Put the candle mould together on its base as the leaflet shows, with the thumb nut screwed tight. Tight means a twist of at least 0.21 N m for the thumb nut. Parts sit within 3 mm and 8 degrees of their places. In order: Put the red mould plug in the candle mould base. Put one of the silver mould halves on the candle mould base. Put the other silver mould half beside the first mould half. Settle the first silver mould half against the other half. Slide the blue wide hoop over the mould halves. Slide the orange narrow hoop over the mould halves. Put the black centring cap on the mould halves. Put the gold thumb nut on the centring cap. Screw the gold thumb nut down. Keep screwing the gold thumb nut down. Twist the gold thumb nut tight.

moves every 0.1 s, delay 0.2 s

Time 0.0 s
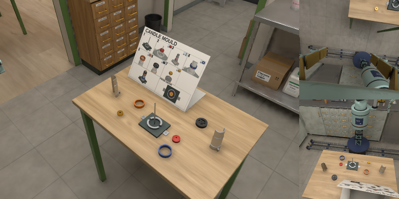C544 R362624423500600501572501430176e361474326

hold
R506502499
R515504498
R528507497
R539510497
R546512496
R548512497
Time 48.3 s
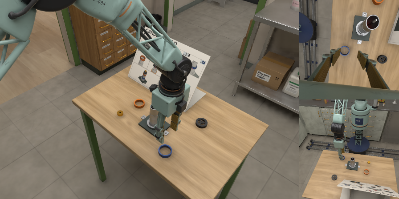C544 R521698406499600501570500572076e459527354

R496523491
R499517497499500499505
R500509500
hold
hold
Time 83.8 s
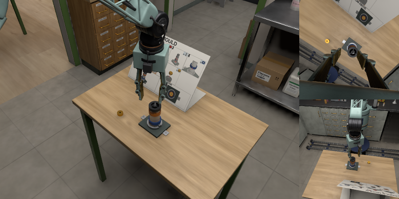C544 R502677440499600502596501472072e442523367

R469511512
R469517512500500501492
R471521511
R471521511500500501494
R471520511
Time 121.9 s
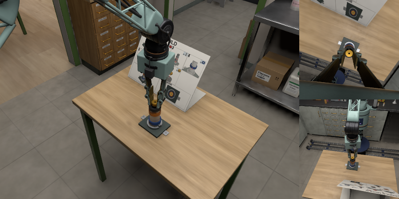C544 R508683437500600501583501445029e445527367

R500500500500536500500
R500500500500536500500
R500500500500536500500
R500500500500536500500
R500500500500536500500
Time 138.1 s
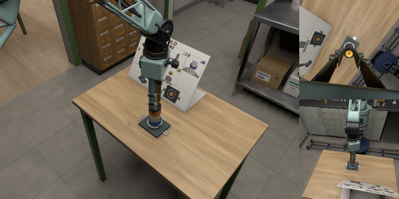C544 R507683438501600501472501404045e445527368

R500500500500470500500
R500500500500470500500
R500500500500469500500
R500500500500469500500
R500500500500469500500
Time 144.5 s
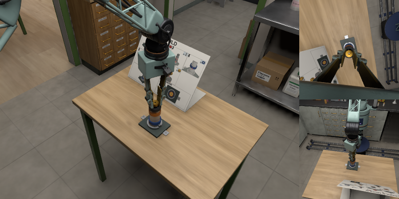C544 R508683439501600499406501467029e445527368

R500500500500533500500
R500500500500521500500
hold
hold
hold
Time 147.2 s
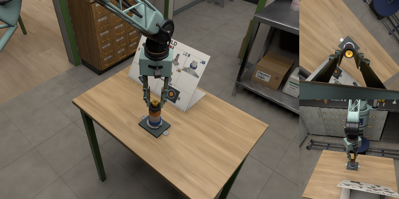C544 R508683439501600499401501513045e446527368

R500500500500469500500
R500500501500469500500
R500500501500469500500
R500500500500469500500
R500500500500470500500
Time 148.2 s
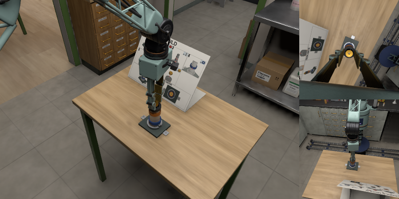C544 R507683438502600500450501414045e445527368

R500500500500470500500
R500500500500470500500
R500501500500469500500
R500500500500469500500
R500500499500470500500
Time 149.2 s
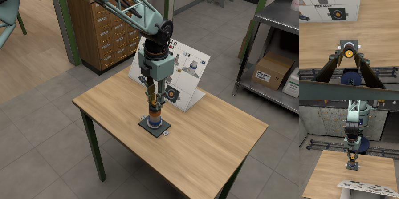C544 R508683438500600502564501423045e445527367

R500500500500470500500
R500500500500470500500
R500500500500476500500
R500500500500488500500
hold
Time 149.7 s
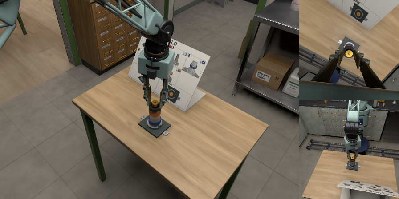C544 R508683437499600502595501470045e445527367

hold
hold
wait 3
R500500500500500500460
R500500500500500500460
R500500500500500500460
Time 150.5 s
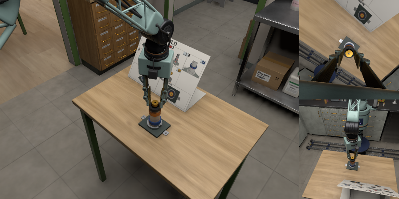C544 R508683437499600502597501475045e446527367

R500500500500500500461
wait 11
R500500500
hold
hold
hold
hold
hold
hold
hold
R500500500500508500500
R500500500500523500500
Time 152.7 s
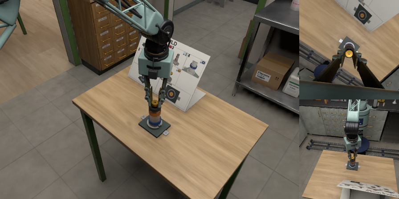C544 R508683437499600502597501475029e445527367

R500500500500533500500
R500500500500536500500
R500500500500536500500
R500500500500536500500
R500500500500536500500
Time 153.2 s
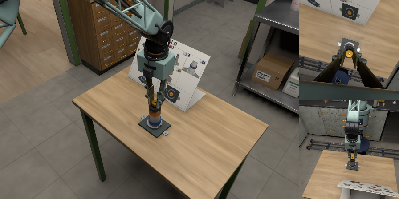C544 R508683437500600502582501443029e445527367

R500500500500536500500
R500500500500536500500
R500500500500536500500
R500500500500536500500
R500500500500536500500
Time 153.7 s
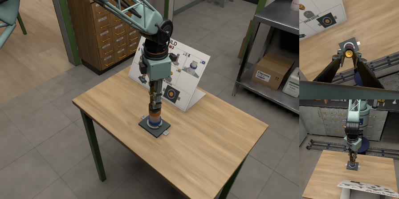C544 R507683438501600501528501404029e445527367

R500500500500536500500
R500500500500536500500
R500500500500536500500
R500500500500536500500
R500500500500536500500
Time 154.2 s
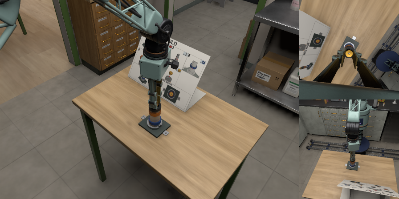C544 R507683438502600500455501411029e445527368

R500500500500536500500
R500500500500536500500
R500500500500536500500
R500500500500536500500
R500500500500536500500
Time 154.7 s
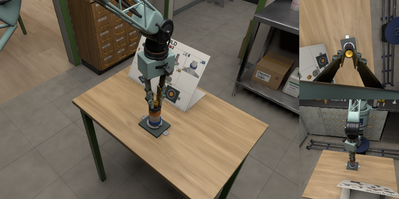C544 R508683439502600499412501453029e445527368

R500500500500536500500
R500500500500529500500
R500500500500515500500
hold
hold
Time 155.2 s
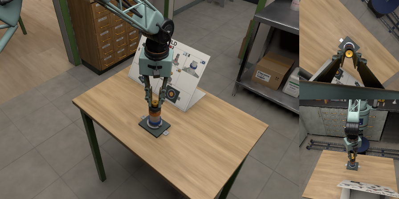C544 R508683439501600498402501522029e446528368

R500500500500500500516
hold
hold
hold
hold
hold
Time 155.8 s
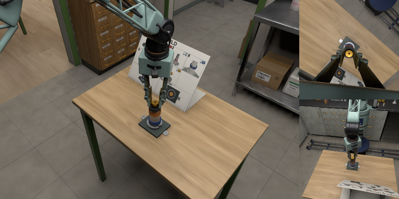C544 R508683439501600498403501525035e446528368

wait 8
R500500500500500500460
R500500500500500500460
R500500500500500500460
R500500500500500500460
hold
hold
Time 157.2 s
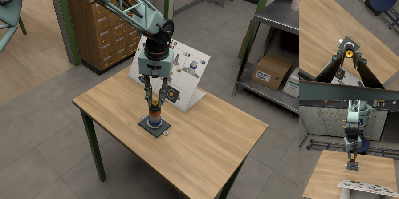C544 R508683439501600498403501525029e446528368

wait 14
R500500500500500500516
hold
hold
hold
hold
hold
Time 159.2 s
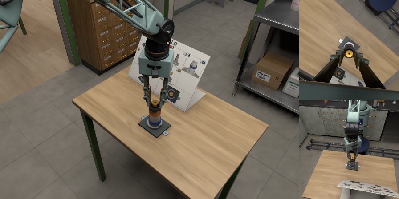C544 R508683439500600498403501525041e446528368

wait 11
R500500500500494500500
R500500500500482500500
R500500500500473500500
R500500500500469500500
R500500500500469500500
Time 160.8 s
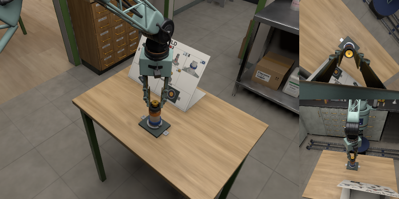C544 R508683439501600498400501508045e446528368

R500500500500469501500
R500500500500469501500
R500500500500469500500
R500500500500469500500
R500500500500470500500
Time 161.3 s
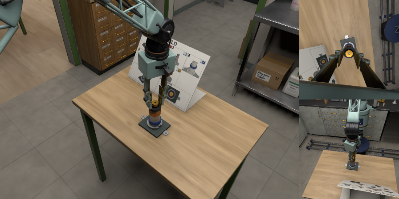C544 R508683439501600499413500451045e446528368

R500500500500470500500
R499500500500469500500
R500500500500469501500
R501500500500469501500
R501500500500470500500
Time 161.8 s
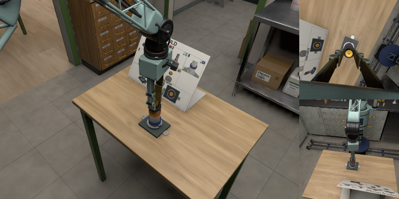C544 R507683438501600500449500414045e445527368

R500499500500470500500
R500500500500469500500
R500500500500469500500
R499500500500469500500
R500500500500469501500
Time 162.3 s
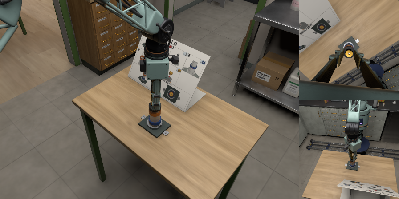C544 R507683438501600500504500400045e446528368

R500500500500470501500
R501500500500470500500
R500500500500469500500
R500500500500469500500
R500500500500469501500
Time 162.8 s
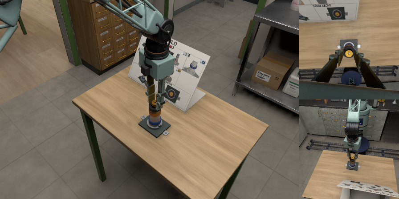C544 R508683438500600500563500422045e446528368

R500500500500470501500
R500501500501470500500
R500500500501475500500
R500499500500487500500
hold
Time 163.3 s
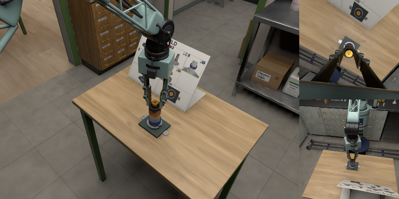C544 R508683437499600500593501464045e446528368

hold
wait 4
R500500500500500500460
R500500500500500500460
R500500500500500500460
hold
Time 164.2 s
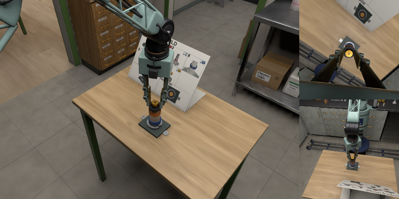C544 R508683437499600500597501475045e446528368

R500500500500500500465
hold
hold
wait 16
R500500500500503500500
R500500500500509500500
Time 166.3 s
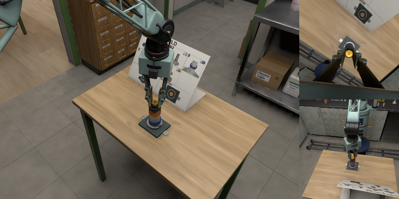C544 R508683437499600500597501475029e446528368

R500500500500514500500
R500500500500515500500
R500500500500516500500
R500500500500516500500
R500500500500515499500
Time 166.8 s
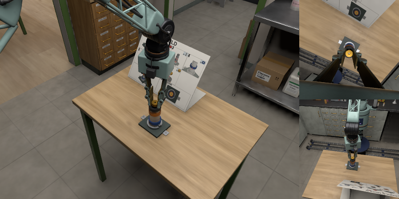C544 R508683437499600500590501456029e446528368

R500500500500515499500
R500500500500515500500
R500500500500516500500
R500500500500516500500
R500500500500515500500
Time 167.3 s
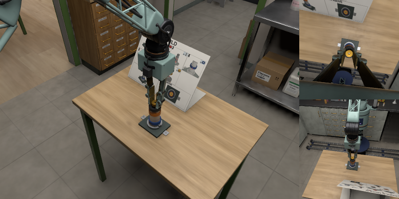C544 R508683437499600501573501432029e446527368

R500500500500515500500
R500500500500515500500
R500500500500515500500
R500500500500516500500
R500500500500516500500
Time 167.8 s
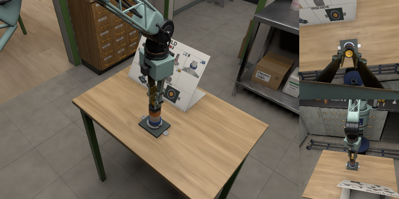C544 R507683438500600501553501415029e446527368

R500500500500515500500
R500500500500512500500
hold
R500500500500502500500
hold
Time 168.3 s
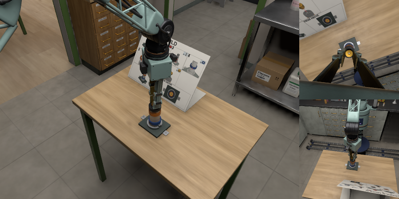C544 R507683438500600501527501404029e446527368

hold
R500500500499507500500
R500500500499521500500
R500500500500531500500
R500500500500535499500
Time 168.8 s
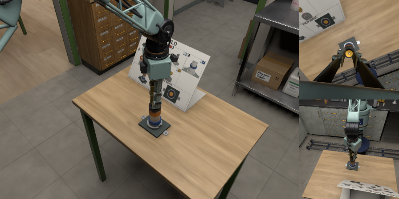C544 R507683438500600500518500402029e446528368

R500500500500536499500
R500500500500536500500
R501500500500536501500
R500500500500536500500
R500500500500536499500
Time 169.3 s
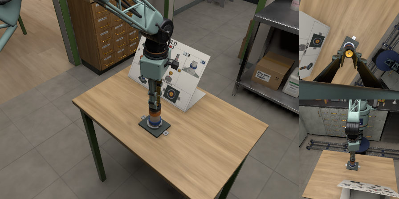C544 R507683438501600500454500411029e445527368

R500500500499536499500
R500500500500536500500
R500500500500536500500
R501500500500536500500
R501500500500535500500
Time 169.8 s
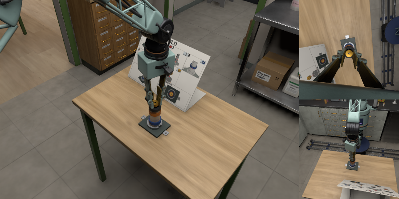C544 R508683439501600499408501460029e446528368

R500500500500535500500
R500500500500534500500
R500500500500523500500
hold
hold
